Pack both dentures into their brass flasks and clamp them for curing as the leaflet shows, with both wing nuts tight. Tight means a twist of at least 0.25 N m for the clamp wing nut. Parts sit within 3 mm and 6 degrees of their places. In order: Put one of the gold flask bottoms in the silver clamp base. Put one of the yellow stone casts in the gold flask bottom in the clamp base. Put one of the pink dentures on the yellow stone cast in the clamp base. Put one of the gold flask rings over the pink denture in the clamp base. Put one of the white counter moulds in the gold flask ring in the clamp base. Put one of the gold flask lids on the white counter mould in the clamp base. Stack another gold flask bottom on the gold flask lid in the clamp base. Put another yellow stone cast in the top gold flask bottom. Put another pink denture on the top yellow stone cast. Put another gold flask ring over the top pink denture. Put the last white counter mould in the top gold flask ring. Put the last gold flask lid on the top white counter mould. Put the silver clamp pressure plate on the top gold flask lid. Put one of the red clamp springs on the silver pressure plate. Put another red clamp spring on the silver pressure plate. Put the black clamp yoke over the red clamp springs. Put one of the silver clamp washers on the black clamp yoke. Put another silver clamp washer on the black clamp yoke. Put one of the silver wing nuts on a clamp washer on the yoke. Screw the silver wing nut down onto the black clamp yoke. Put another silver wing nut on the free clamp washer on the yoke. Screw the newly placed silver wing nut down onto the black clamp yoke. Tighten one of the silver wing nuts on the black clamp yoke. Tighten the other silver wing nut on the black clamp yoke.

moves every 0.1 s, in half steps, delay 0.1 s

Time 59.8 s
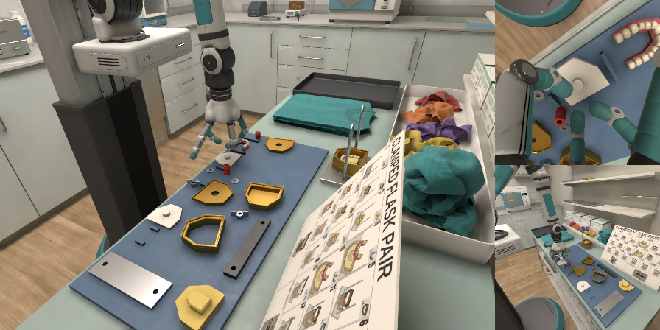C533 R480605444500600500590500456028t500478633i613463629m513518632r487518632l387463629e460443455

R497530494
R497540496500498500500
R498542498
R496534501
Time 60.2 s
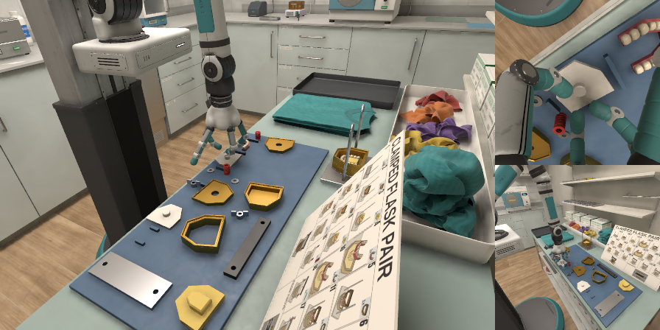C533 R480611443500600500590500457027t500478633i613463629m513518632r487518632l387463629e464448452

R496522501t500502500m499499501
R498510500t500505500m497496501r503496501
Rm497496500r503496500
Rt500505500m497495500r503496500
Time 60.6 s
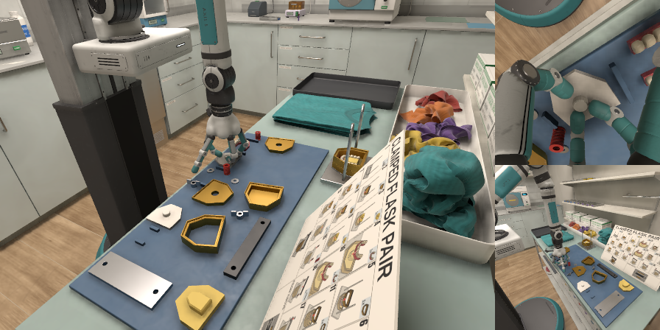C533 R480617443500600500590500457025t500480633i613463629m512517633r488517632l387463629e468453450

Rt500505500m500500499r503496500
R498500498t500505500r500500499
Rt500503500r499501500
Rt500503497i498500502m497496498r502497497l502500502
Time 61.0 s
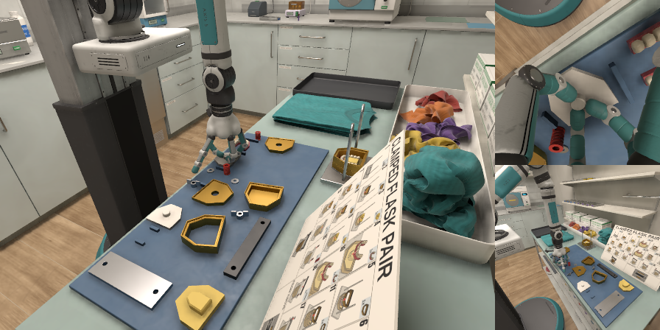C533 R480617443500600500590500457016t500486633i613463629m511514633r490514633l387463629e468453450

Rt500505495i495502504m494492496r505493495l505502505
Ri494502505l506502505
Rt500505496i494502505l506502505
R498498500i494502505m496495497l506502505
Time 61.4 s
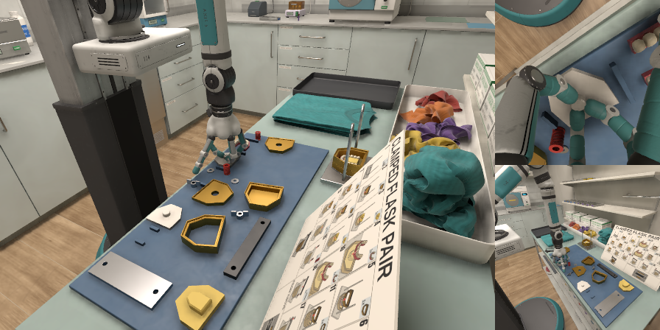C533 R480617443500600500590500457014t500487632i609465633m509512632r490513632l391465633e468453450

Ri494502505l506502505
R498494500i494502504m496496496l506502505
R498490500i494502504l506502504
R500484500i494502504m495496496r504495497
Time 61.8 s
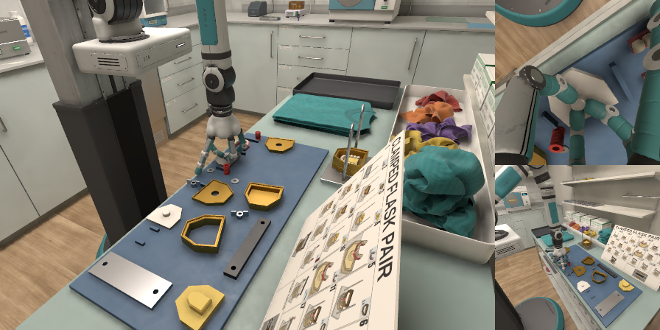C533 R480616443500600500590500457013t500487632i602467638m509512632r490512632l397467638e467453450

R500480500i493502504
R498476500i493502504l503501502
R496474501i494502503r505495496l505501503
R498472498i495502503
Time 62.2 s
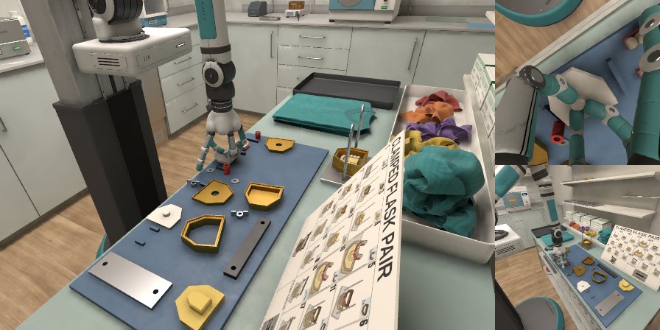C533 R480613443500600500590500457013t500487632i595469642m509512632r490512633l402468641e465450451

R498474498t500506496m495495496l502501501
R498478500t500507495m495494495r506494495l501501500
R500484500t500508494m494493494r506493494l501501500
Ri499500500l502501501
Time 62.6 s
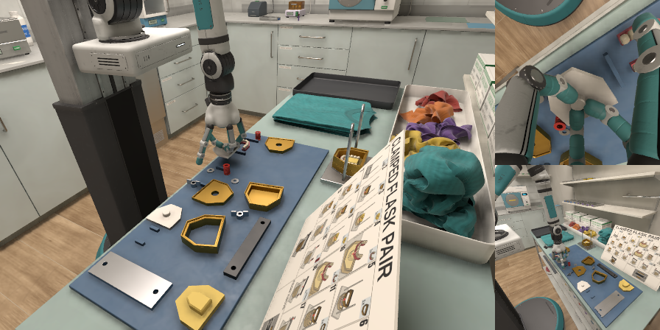C533 R480607443500600500590500457013t500487632i590471645m509512632r490512632l406470643e461445453

Rl504501502
hold
hold
R512496498
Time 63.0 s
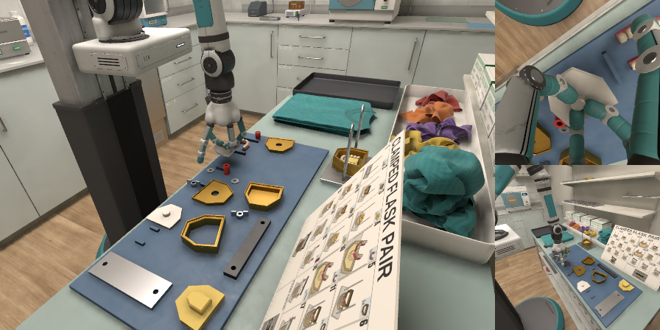C533 R480607443500600500590500457013t500487632i589471645m509512632r490512632l409471645e461445454

R530496496
R562494492
R588494490500502500500
R608492490
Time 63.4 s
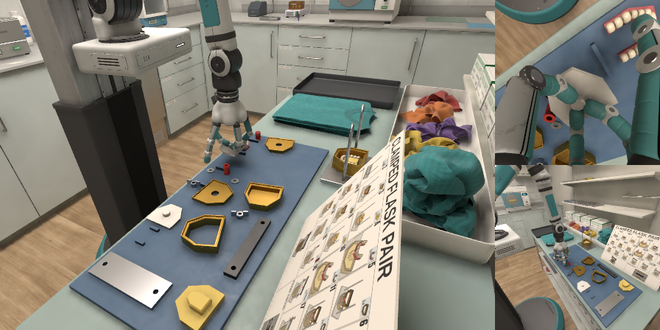C533 R487606442500600500590500457013t500487632i589471645m509512632r490512632l410471645e463445455

R616492488
R618490488500500498500
R619490486
R619490486500502498500
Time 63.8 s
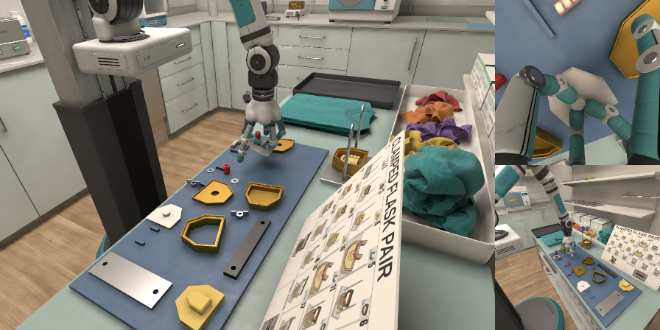C533 R512605440499600499590500456013t500487632i589471645m509512632r490512632l410471645e470451458

R620492488
R617490486
R617490484
R616492476m493494493
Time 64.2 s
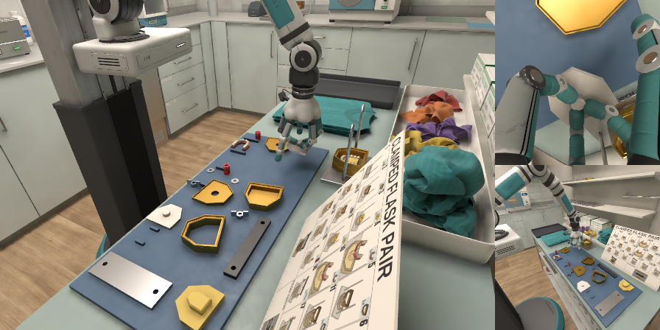C533 R538603437499600499589500455013t500487632i589471645m509512632r490512632l410471645e478461459

R610494469499502496500
R595496466
R575496467
R550496474
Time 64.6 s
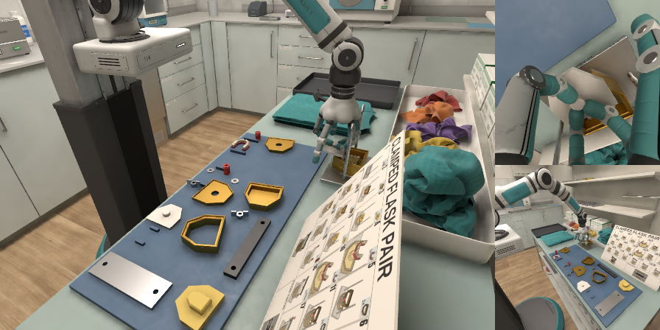C533 R562602431500600499589500454013t500487632i589471645m508512632r490512632l410471645e485476457

R529496482
R512496490
hold
hold
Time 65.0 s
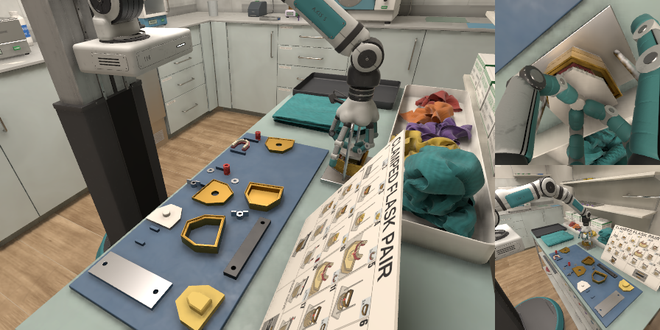C533 R570602427501600499589499454013t500487632i589471645m508512632r490512632l410471645e488485456

R498498500
hold
Rt499508494r508494493
R498500498497500494500
R500506498492498487500
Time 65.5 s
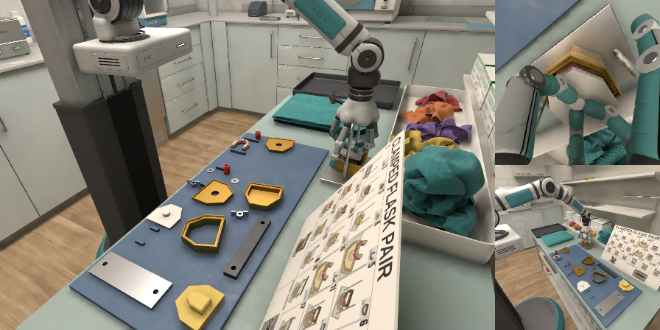C533 R570602427501600499589498454013t500487632i589471645m508512632r490512632l410471645e488484456

R498510498491496485500
R498514500
R496512501
R492508501
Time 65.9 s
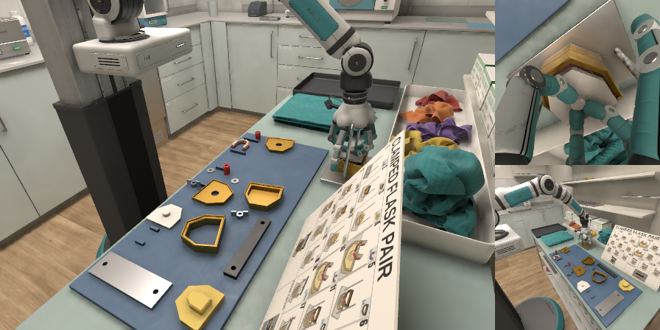C533 R570605427509599494589490456013t500487632i589471645m509512632r490512632l410471645e487481457

R492500501500500502500
R498498500503500507500
R500502498506500511500
R500504498506500511500
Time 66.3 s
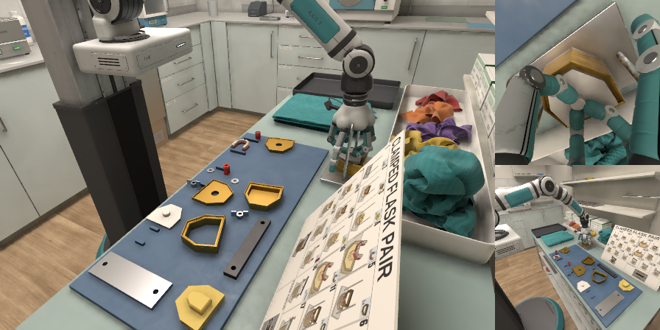C533 R570606427505600496590494456013t500487632i589471645m509512632r490512632l410471645e487483456

R500504498503500507500
R500506498t499507494
R500504498t499507494
R498502500t499508494
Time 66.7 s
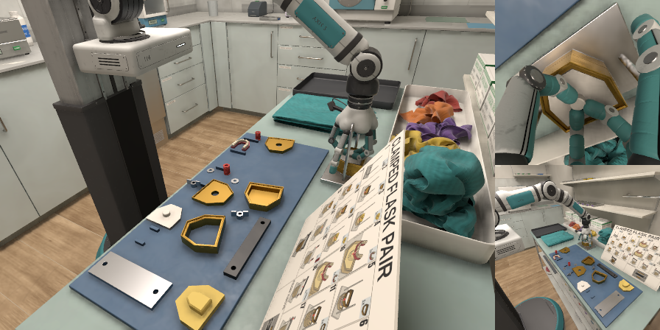C533 R570608427500600498590499456013t500487632i589471645m509512632r490512632l410471645e489488456

Rt499508495
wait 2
Rt499504498m497496497r504496497
R498498498t500500499m500499500r500499500
Rt500499500m500501500r500501500
Rm500501500r500501500
R498498500t500499499m500501499r500501499
R498494500m501501499r499501499
R498486500t500494500i502499499m503504500r497504500l498500499
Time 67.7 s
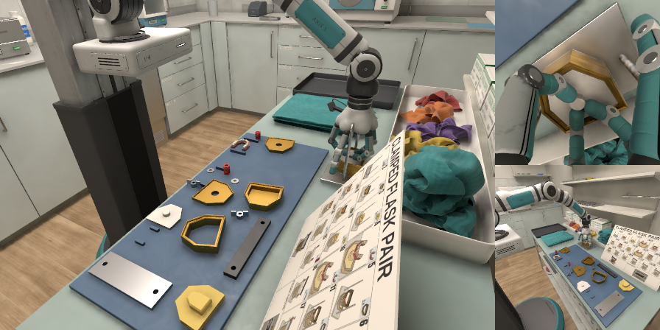C533 R570608427501600498590499456016t500485632i589471645m510513632r489513633l410471645e489489456

R496476499t500493501i512496493m504505501r497506500l488496493
R496470499i513496492m503504501r498504501l484495490
R498464498i513496492l484495489
R498452500i511496492l488496491
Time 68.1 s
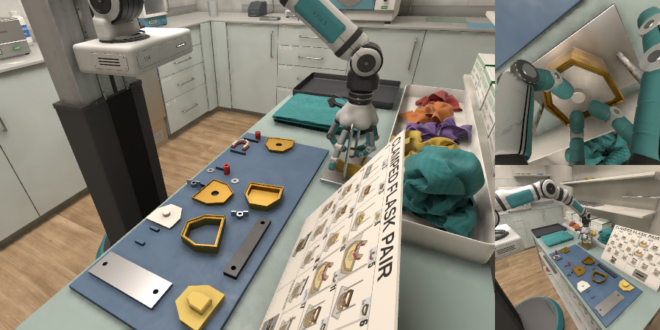C533 R570604427501600498590498456027t500478633i597468641m513517632r486518632l402468640e488486456

R500442500i509497494l491497493
R498450498i508498494l494498495
R498468498i506498495
R498484498
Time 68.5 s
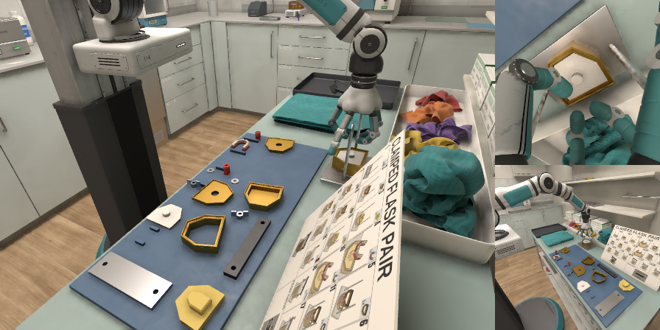C533 R570594427501600498590498456029t500478633i609464632m513518632r486518633l388464630e486479457

Rl499499498
hold
Rl497499497
hold
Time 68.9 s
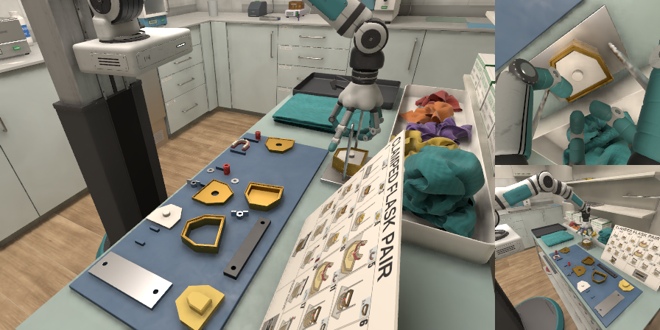C533 R570592427501600498590499456029t500478633i612463629m513518632r486518633l390464632e486478457

Rt500492506i497501503m505507506r496506506l499500499
Rt500476514i488504509m517523516r484523515l509503507
Rt500450516i479507515m530541517r470541516l519506513
Rt500445509i476508515m531543509r469544509l522507513
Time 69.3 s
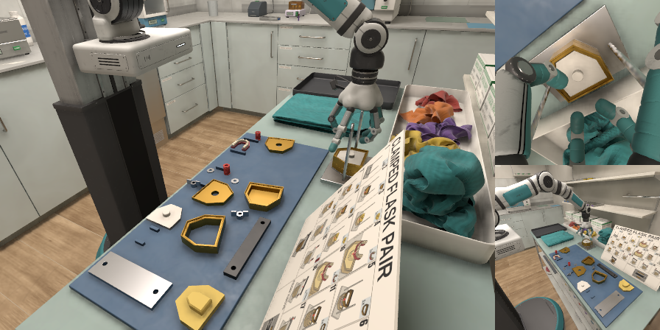C533 R570592427501600498590499456058t500463643i606465635m522530644r478530643l395466636e486478457

Rt500459501i483506509m525535499r474535499l515505507
Rt500477497m514520496r486520496
Rt500490497
hold
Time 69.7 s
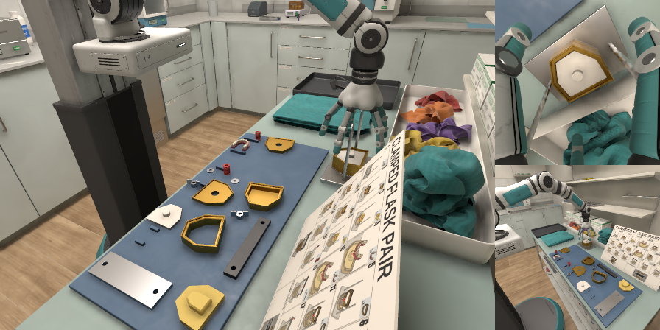C533 R570592427501600498590499456158t500412648i586472646m551571647r448571647l416473648e486478457

R498494500t500504499i498501500m500499499r501499499l500500499
R498480500t500508500i495502500m497496500r503496500l504501500
R498458498t500511500i492502500m495493500r505493500l508503500
R494424501500498500500t500511500i490503500m494492500r506492500l510503500
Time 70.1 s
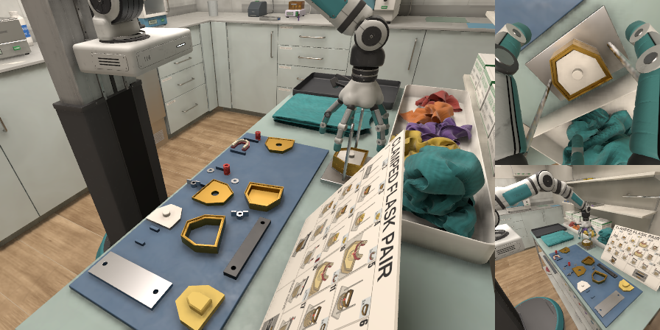C533 R570590427500600498590499456154t500416647i582474647m551570647r450570647l417473647e485477457

R487400507500492500500t500508500i490503500m494491500r506491500l510503500
R468406522500474502500t500506500i490503500m494491500r506491500l510503500
R446430537502456502500t500504500i490503500m494491500r506491500l510503500
R423466553502438502500t500504500i489504500m494491500r507491500l511504500
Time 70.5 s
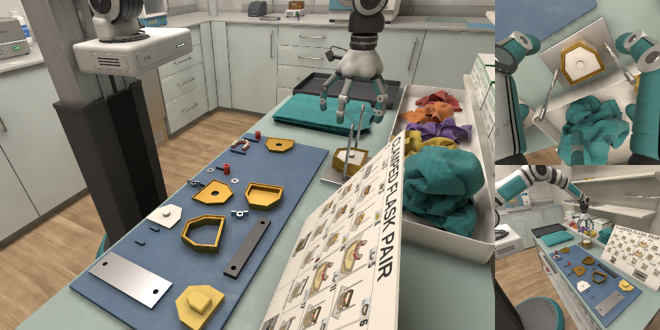C533 R565571430500600498595499469130t500427647i570477647m543559647r457559647l430477647e480464459

R408498564500426502500t500505500i489504500m494491500r507491500l511504500
R407526567500418502500t500507500i496502500m498497500r503497500l504501500
R412544561500416502500t500508500i496501500m497497500r502497500l504501500
R421564556500418502500t500503500i499500500m499500500r500499500l501500500
